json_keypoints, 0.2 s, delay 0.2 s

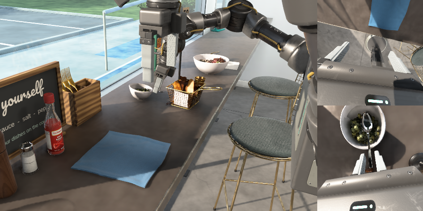R 666 -245 53, 28 4 -96, 14 -99 0, 26. L 439 263 316, 0 0 -100, 0 -100 0, 110. Camera 214 798 494, 35 -84 -42, -92 -40 3
{"right": {"points": [631.7, -250.4, 168.2, 662.3, -222.5, 53.2, 668.9, -268.2, 53.1]}, "left": {"points": [438.7, 263.2, 436.4, 438.6, 198.2, 316.4, 438.7, 328.2, 316.4]}}

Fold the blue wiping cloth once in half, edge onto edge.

{"right": {"points": [631.4, -250.2, 174.1, 661.9, -222.4, 59.1, 668.5, -268.0, 59.1]}, "left": {"points": [443.5, 263.5, 430.4, 443.7, 198.5, 310.4, 443.3, 328.5, 310.3]}}
